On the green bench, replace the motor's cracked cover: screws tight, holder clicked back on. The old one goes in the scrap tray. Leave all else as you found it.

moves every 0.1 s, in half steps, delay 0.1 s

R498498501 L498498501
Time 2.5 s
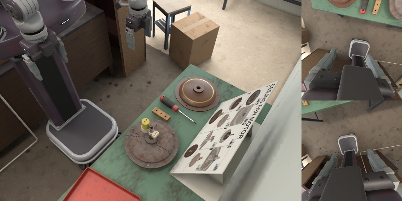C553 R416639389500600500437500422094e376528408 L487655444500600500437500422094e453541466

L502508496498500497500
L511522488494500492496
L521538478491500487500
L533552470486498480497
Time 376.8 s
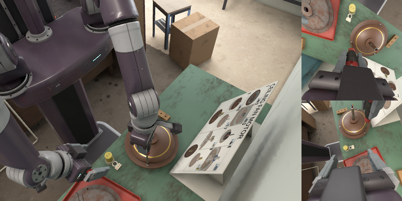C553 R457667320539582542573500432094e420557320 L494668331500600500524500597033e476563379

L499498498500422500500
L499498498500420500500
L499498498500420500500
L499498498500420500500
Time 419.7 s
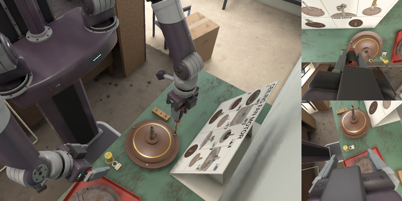C553 R457667320539582542573500432094e420557320 L524668362500600499434500425034e493558396

L499498503500422500500
L498498504500420500500
L498498504500420500500
L499498506500422500500
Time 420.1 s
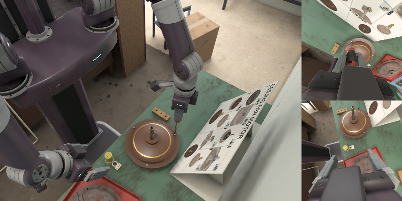C553 R457667320539582542573500432094e420557320 L524668362500600500487500401034e493557396

L501498504500422500500
L499498503500420500500
L498498504500420500500
L498498504500420500500
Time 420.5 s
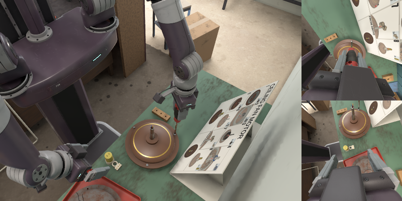C553 R457667320539582542573500432094e420557320 L524668363500600500544500410034e493557396

L496498505499422498500
L496498505499422498500
L497498502500420500500
L497496502500420500500
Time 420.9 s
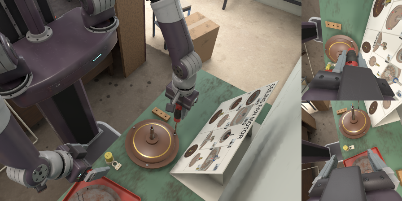C553 R457667320539582542573500432094e420557320 L523668363500600500586500449034e493557396

L498498501500424500500
L498498501500438500500
L495498503499454498500
L498500504499476498500
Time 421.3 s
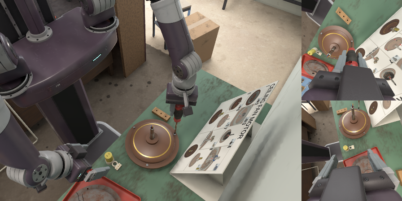C553 R457667320539582542573500432094e420557320 L523668363500600500600500498034e492557396

L499504503500492500500
L499508503
L501506502500502500500
L502502503498516501500
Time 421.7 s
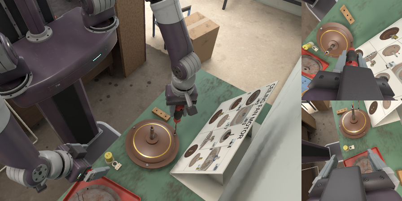C553 R457667320539582542573500432094e420557320 L523669363500600500600500505034e493558396

L499502503499534498500
L499502503499556498500
L503502501500572500500
L503502501500578500500
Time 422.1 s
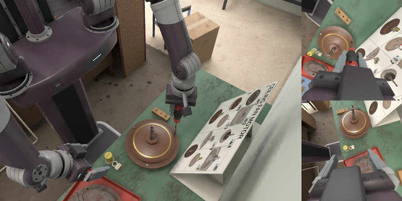C553 R457667320539582542573500432094e420557320 L523669363500600500597500475034e493558396

L501502502499580498500
L500502500499582498500
L500500500499582498500
L502500499500580500500
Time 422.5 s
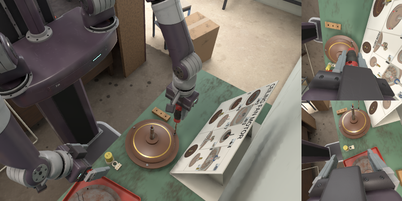C553 R457667320539582542573500432094e420557320 L523669363500600500567500425034e493558396

L502500499500580500500
L502500499500580500500
L499502503497580499500
L499502503497580499500
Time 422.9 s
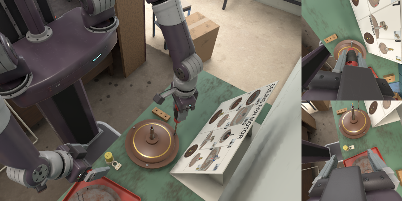C553 R457667320539582542573500432094e420557320 L524669363500600500513501401034e494558395

L498502501499580498500
L498502497502578499500
L498502497502578499500
L499502498500580500500
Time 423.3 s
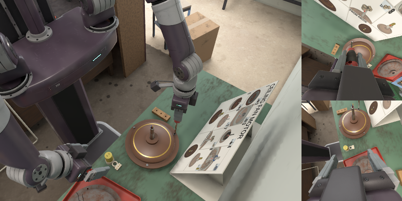C553 R457667320539582542573500432094e420557320 L524669362500600500456500410034e493559395

L498502504497580499500
L498502504497580499500
L498502501500580500500
L497502499502578499500
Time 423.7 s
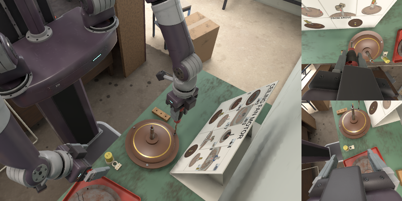C553 R457667320539582542573500432094e420557320 L524669362500600499413499450034e493559395

L494500502501578497500
L495500503499580498500
L498500504500580500500
L498500504500580500500
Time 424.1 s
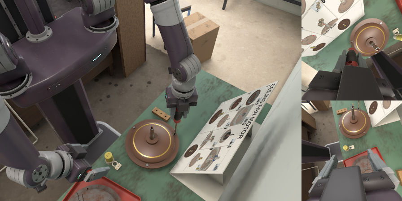C553 R457667320539582542573500432094e420557320 L523669362500600499400500506034e493558395

L497502502502580499500
L498502501502578499500
L499500503500578500500
L497500507499580498500
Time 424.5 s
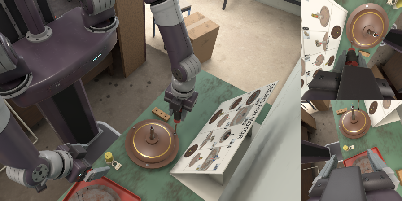C553 R457667320539582542573500432094e420557320 L523669362499600500420499560034e493559395

L499500506499580498500
L498500504501580497500
L498500504501576497500
L499500506499562498500
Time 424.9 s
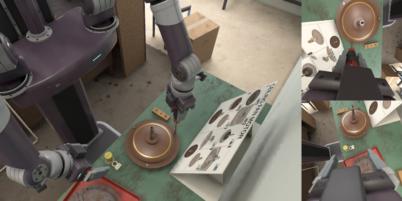C553 R457667320539582542573500432094e420557320 L522669362500600500467500595034e492558395

L501500504500546500500
L502496503500524500500
L501492502502508499500
L500488500
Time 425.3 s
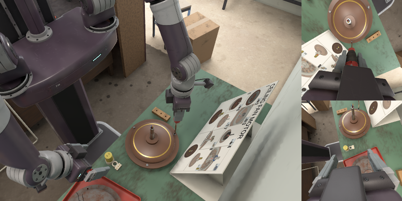C553 R457667320539582542573500432094e420557320 L522669363499600499495501600034e493558396

L498488501501500497500
L497492502
hold
hold
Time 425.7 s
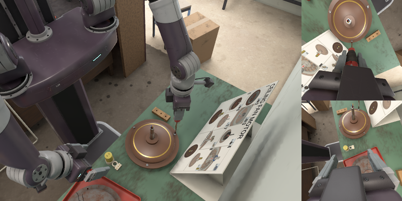C553 R457667320539582542573500432094e420557320 L522668362500600500495500600034e492557396

hold
L498498501500484500500
L498498501500464500500
L500498500500444500500
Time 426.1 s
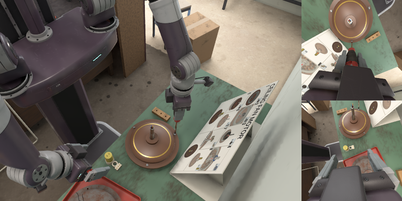C553 R457667320539582542573500432094e420557320 L522668362500600500483500598034e492557396

L500498500500430500500
L500498500500422500500
L500498500500422500500
L502498499500422500500
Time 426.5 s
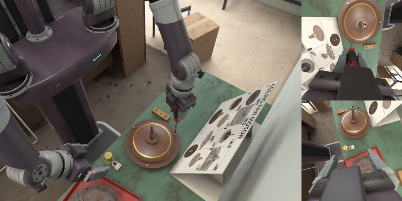C553 R457667320539582542573500432094e420557320 L522668362500600500434500575034e492557395

L502498499500422500500
L501498502500420500500
L501498502500420500500
L501498502500420500500
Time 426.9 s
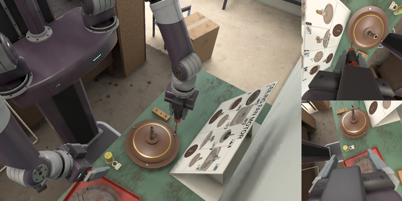C553 R457667320539582542573500432094e420557320 L523668361500600500403500525034e492557395

L502498503500422500500
L502498503500422500500
L503498505498420501500
L498498504499420498500
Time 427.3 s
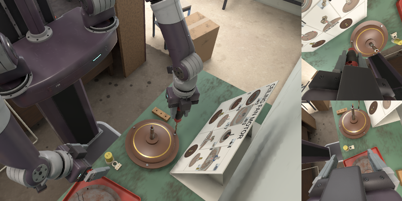C553 R457667320539582542573500432094e420557320 L524668362500600500405500467034e493558395

L501498504500422500500
L499498503500422500500
L499498503500420500500
L498498504500420500500
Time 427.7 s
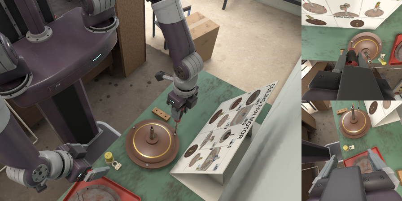C553 R457667320539582542573500432094e420557320 L524668362500600500439500420034e493558395

L500498507498422501500
L501498504500422500500
L499498506500420500500
L498498504500420500500
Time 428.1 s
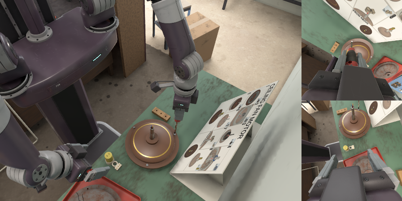C553 R457667320539582542573500432094e420557320 L524668363500600500494500400034e493557396

L498498504500420500500
L499498503500422500500
L496498505499422498500
L496498505499420498500
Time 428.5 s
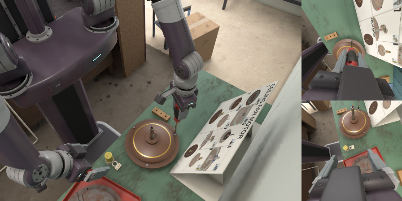C553 R457667320539582542573500432094e420557320 L524668363500600500550500413034e493557396

L499498503500420500500
L498498501500420500500
L498498501500422500500
L497496502500422500500
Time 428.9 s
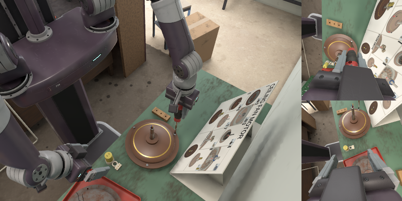C553 R457667320539582542573500432094e420557320 L523668363500600500590500456034e493557396

L497496502500424500500
L495498503499436498500
L495498503499454498500
L498502501500476500500
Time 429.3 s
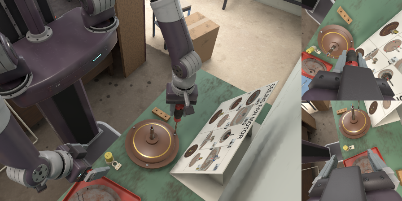C553 R457667320539582542573500432094e420557320 L523668363501600500600499501034e492557396

L498508501
L499510503
L499508503
L499504506497516499500
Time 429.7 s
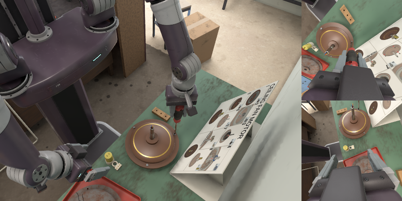C553 R457667320539582542573500432094e420557320 L523669363500600500600500505034e493558396

L499504503499534498500
L501504502500556500500
L502504503500572500500
L503504501500578500500
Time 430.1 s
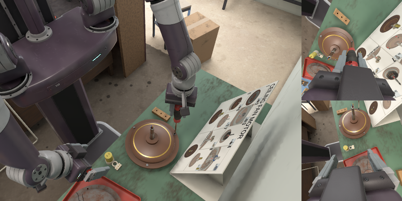C553 R457667320539582542573500432094e420557320 L523669363500600500595500468034e493558396

L503504501500580500500
L503504501500582500500
L501504502499582498500
L500504500499580498500
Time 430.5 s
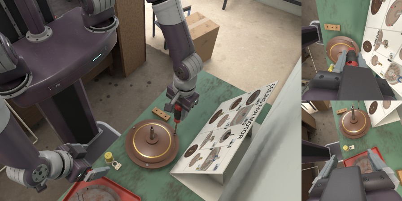C553 R457667320539582542573500432094e420557320 L524669363499600500561500421034e494558396

L500504500499580498500
L500504500499582498500
L498504501499582498500
L498504501499580498500
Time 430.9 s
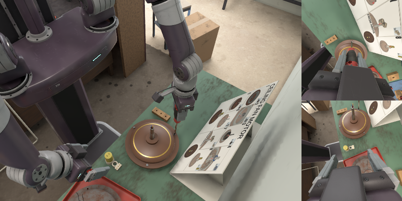C553 R457667320539582542573500432094e420557320 L524669363500600500507500400034e493559395

L501504497500580500500
L501504497500582500500
L497504499499582498500
L498504501497580499500
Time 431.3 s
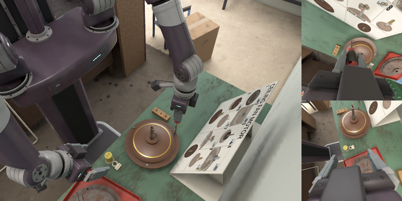C553 R457667320539582542573500432094e420557320 L524669362500600500450500413034e493559395

L496504501499580498500
L497504499500580500500
L497504499500582500500
L498506501498582501500
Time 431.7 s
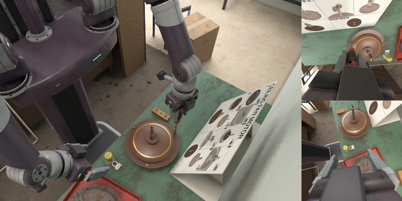C553 R457667320539582542573500432094e420557320 L523669362500600500411500455034e493559395

L497506502497582499500
L494506502499580498500
L495504503499580498500
L497504502500582500500
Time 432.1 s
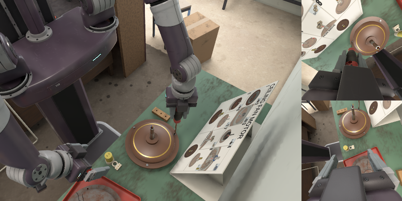C553 R457667320539582542573500432094e420557320 L523669362500600500401500512034e493559395

L497504502500582500500
L498504504500580500500
L499504506498580501500
L496504505499582498500
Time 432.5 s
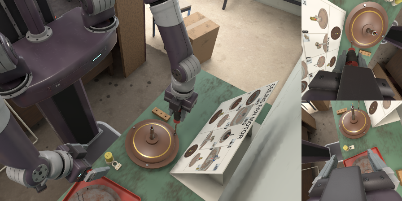C553 R457667320539582542573500432094e420557320 L522669362499600500424500565034e493559395

L497504507499582498500
L499504506500582500500
L499504506500578500500
L496504505501564497500
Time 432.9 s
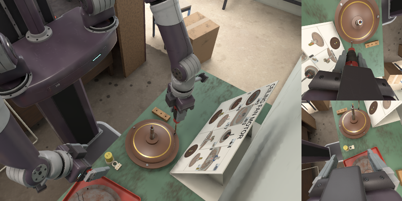C553 R457667320539582542573500432094e420557320 L522669362499600500473500596034e493558395

L499504506499546498500
L501504502500526500500
L501504502500510500500
L499504503
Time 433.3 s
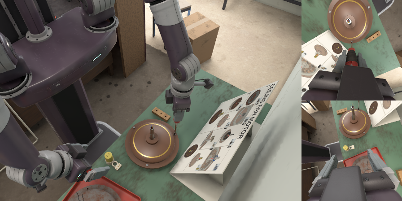C553 R457667320539582542573500432094e420557320 L522669362499600500495500600034e493558395

hold
hold
L499500503
L499496503
L499492503
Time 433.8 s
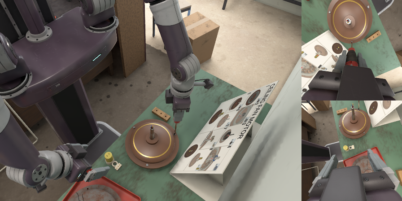C553 R457667320539582542573500432094e420557320 L522669362500600500495500600034e493558395

L501488502500498500500
L501490502500484500500
L498494501500466500500
L500498500500446500500
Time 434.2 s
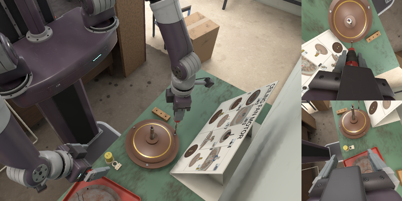C553 R457667320539582542573500432094e420557320 L522668362500600500487500599034e492557396

L500498500500430500500
L500498500500422500500
L500498500500422500500
L500498500500422500500
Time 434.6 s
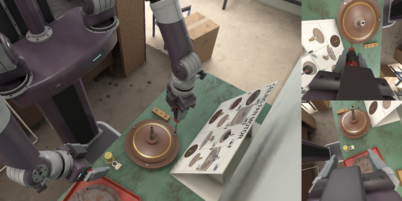C553 R457667320539582542573500432094e420557320 L522668362500600500439500580034e492557395

L501498502500420500500
L501498502500420500500
L501500502500422500500
L499500503500422500500
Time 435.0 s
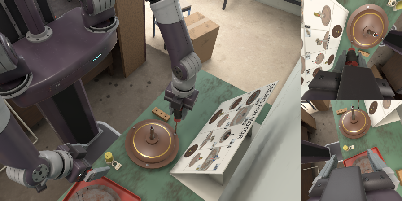C553 R457667320539582542573500432094e420557320 L523668362500600500405500533034e493558395

L499498503500420500500
L501498502500420500500
L501498502500420500500
L499498503500422500500
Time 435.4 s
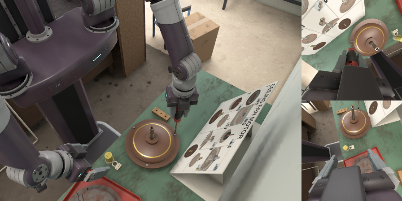C553 R457667320539582542573500432094e420557320 L523668362500600500403500475034e493558395

L499498503500422500500
L501498504498420501500
L502498506498420501500
L499498503500420500500
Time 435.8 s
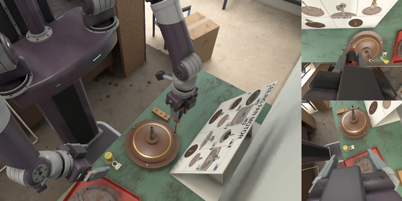C553 R457667320539582542573500432094e420557320 L524668362500600500434500425034e493558396

L498498504500422500500
L499498503500422500500
L499498503500420500500
L499498503500420500500
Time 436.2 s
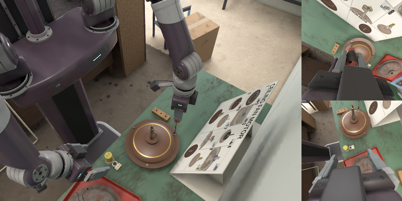C553 R457667320539582542573500432094e420557320 L524668362500600500486500401034e493558396

L498498504500422500500
L498498504500422500500
L498498504500420500500
L498498504500420500500
